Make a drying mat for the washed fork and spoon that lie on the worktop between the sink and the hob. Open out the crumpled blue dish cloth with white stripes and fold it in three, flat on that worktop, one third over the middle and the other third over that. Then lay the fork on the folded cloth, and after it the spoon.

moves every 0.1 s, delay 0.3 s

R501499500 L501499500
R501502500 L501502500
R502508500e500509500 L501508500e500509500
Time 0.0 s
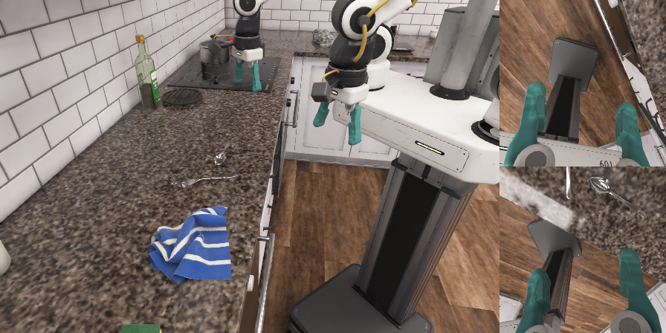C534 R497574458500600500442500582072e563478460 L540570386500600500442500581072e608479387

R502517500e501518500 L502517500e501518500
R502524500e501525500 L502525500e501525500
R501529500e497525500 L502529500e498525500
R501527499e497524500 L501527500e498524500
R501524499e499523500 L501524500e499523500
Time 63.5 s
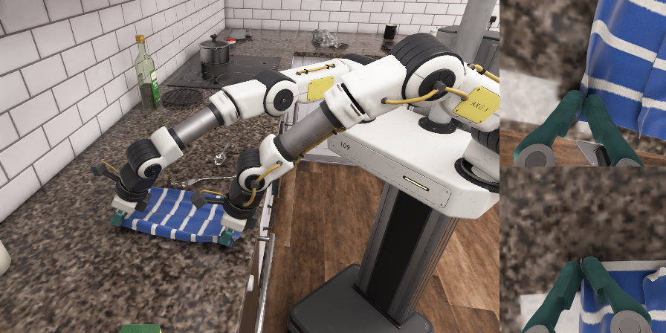C534 R421630392451587502504500600002e513566427 L486630377469595505518500598002e566536374

R514494540500503493500 L512494540
R513507538500503493500 L512508539500502499500
R512517533500503493500 L511517535
R510524525500502494500 L508524526
R507526517500502495500 L506525517501501500500
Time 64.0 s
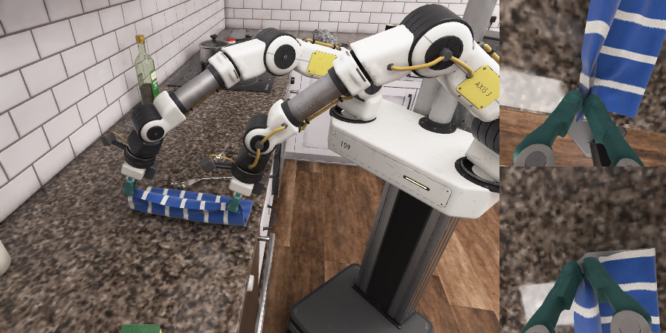C534 R426621407460592503508501600002e514545434 L490621393471596506521500598002e570527381

R505521510500501496500 L504522509
R503514505500501497500 L503515505500501500500
R503506502 L503507502
R502501501
hold
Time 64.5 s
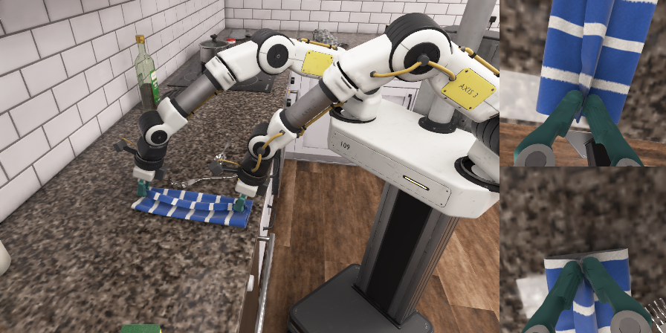C534 R429632417469595504511500599002e512546439 L493632403472596507523500597002e567531387

hold
hold
L501499500
hold
R502499500500500500528 L501499500500500500528
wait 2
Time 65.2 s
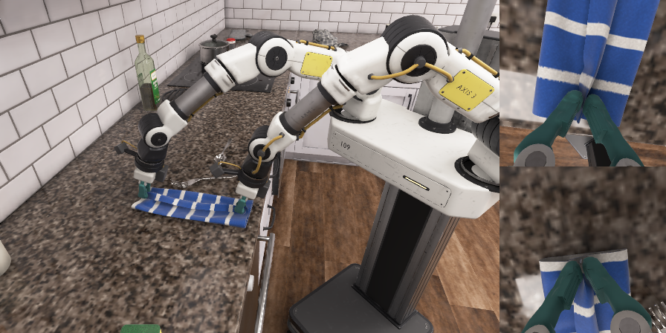C534 R429633417469595504511500599002e511547440 L493633403472596506523500597002e566532388

hold
L502499500
hold
hold
hold
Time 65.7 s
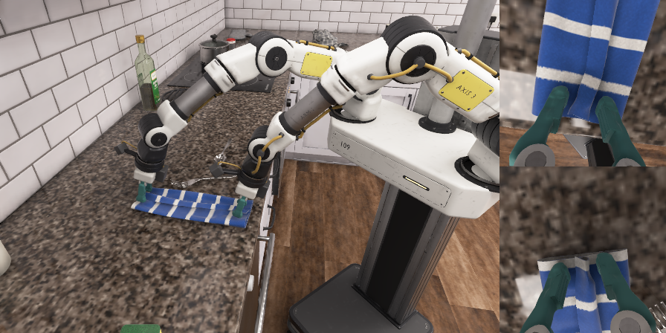C534 R429633417470595504511500599030e511547440 L493633403472596506523500597030e566532388

hold
R501492499 L501493500
R501487498 L501488499
R502485492502502500500 L498486495502500500500
R503488485503504499500 L496489490504501500500
R503492480504505499500 L494493488506501500500
R503496480504504499500 L493496488505501500500
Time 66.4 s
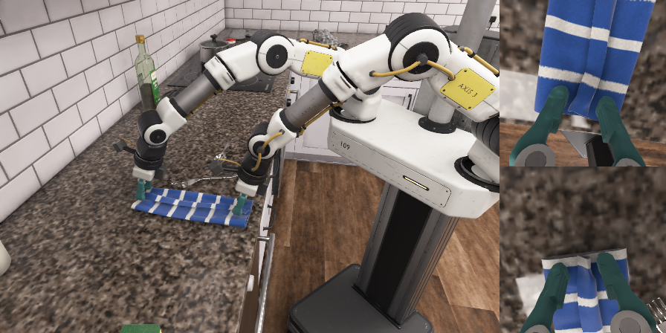C534 R429631417470595504511500599030e511546440 L493631403472596506523500597030e567531388

R503499487503502499500 L496498493503500499500
L499499497
R502498501 L502499500501500500500
hold
L502499500
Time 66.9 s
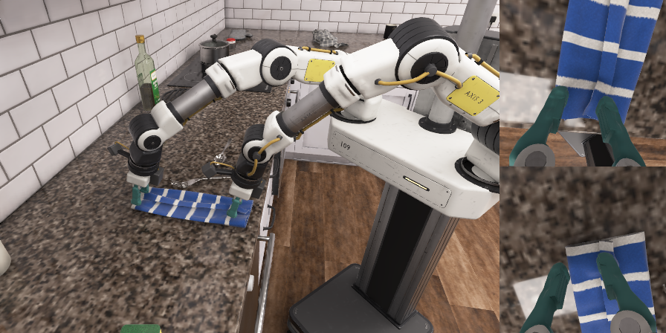C534 R430629409472595511517494598030e512550434 L490628399473595513524493597030e567532381

hold
R501500500501500500470 L501501500500500500470
R501503500 L501504500
R502507500 L501507500
R502511500 L501511499
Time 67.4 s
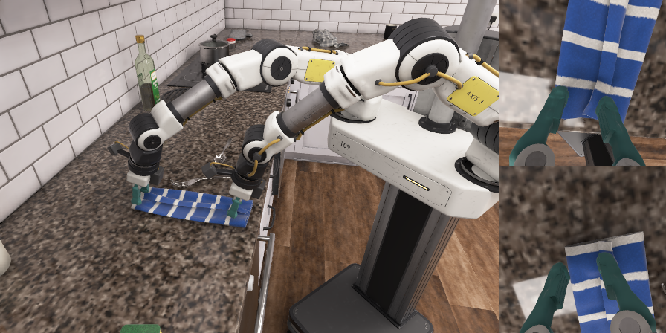C534 R430628409472595511517494598030e512550434 L490628399473595514524493597030e567532381

R502512500 L501512499
R501512500 L502513500
R502510500 L501509500
R502507500 L502507500
R502503500
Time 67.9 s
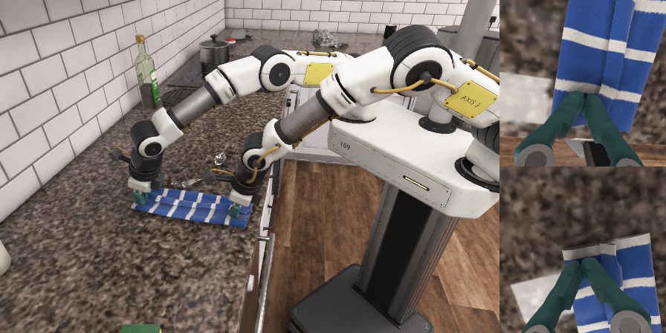C534 R430633410472595512517493598000e512553433 L490633399473595514524493597000e565534381

L502501500
hold
hold
hold
R503499505500500500540 L502500505500500500540
R504499510500500500540 L504500510500500500540
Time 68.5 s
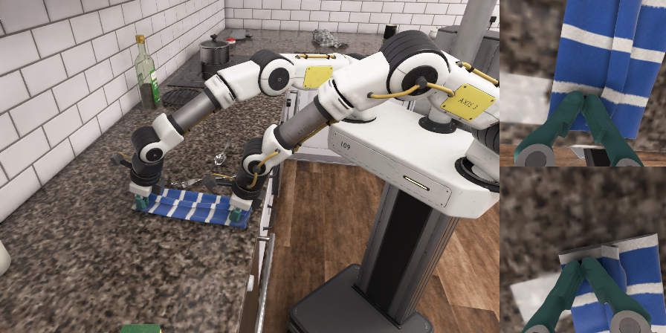C534 R430636410472595511517493598000e511556433 L490636399473595514524493597000e564536381

R504499515500500500540e499490510 L505499514500500500540
R504499516500500500540 L505499515500500500540
R504501515500500500540 L504501514500500500540
R503502513500501500533 L504503512500500500535
R502502509 L503503508
R502501506 L503502505
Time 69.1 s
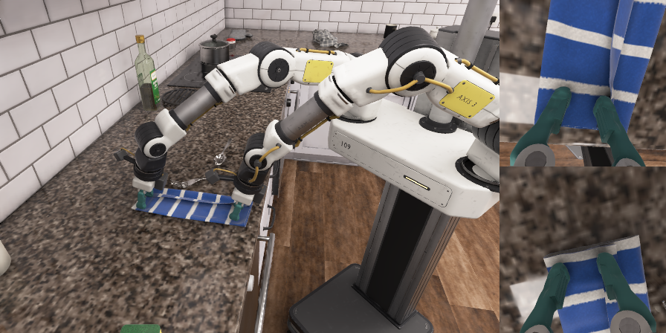C534 R431635414471595511517493598039e511552436 L491635403473595514524493597038e564535384

hold
hold
hold
hold
hold
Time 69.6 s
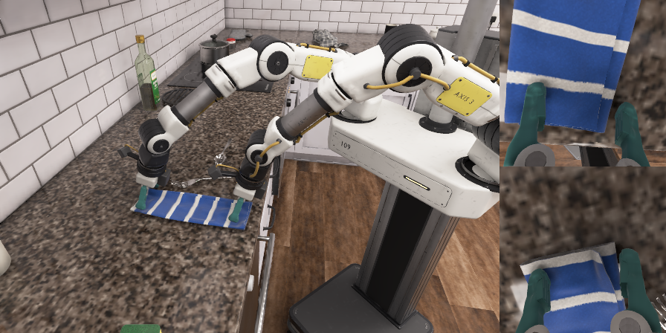C534 R431635418471595511517494598072e511549438 L492636407473595513524494597072e565535387

R502495501501500500460 L501495501
R503488501501499500460 L502487500
R507477504500498500460 L506475495500498500500
R515469507500496501500 L512467488500497499500
R527469513499492503460 L522466478499494498500
R538473518498488505479 L530468470499492497500
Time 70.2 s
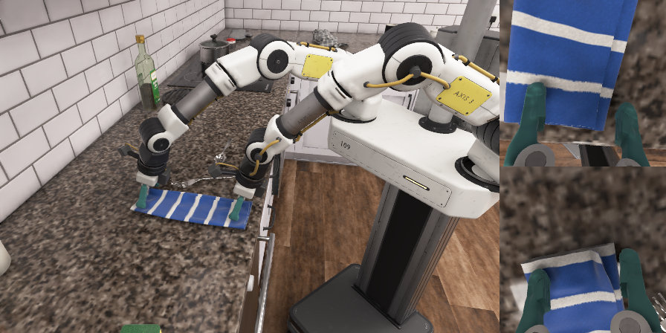C534 R431634419471595511517494598072e512548438 L492634407473595513524493597072e565534386

R545480522498486505500 L535470464498490497500
R547486524498486505500 L537471462498489497500
R547494524498486505500 L537472461497489497500
R547501524498485505500 L537472460497489496500
R547507524498485505500 L537472461497489496500
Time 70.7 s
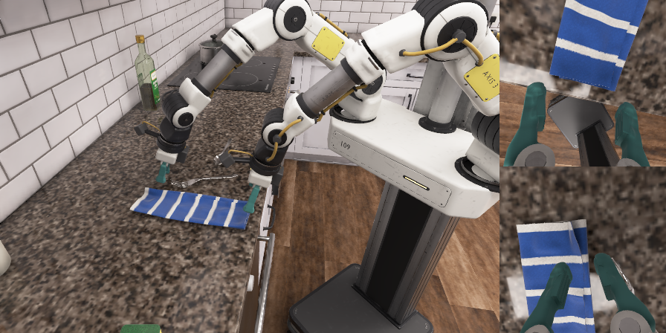C534 R444622425465593504503497600024e521526444 L502619397474596509514494599072e576520383

R545512523498486505500 L536473463498490496500
R537512518498489504500 L529478470498492497500
R527509512499492503500 L521484478499494498500
R514505507 L511491488
hold
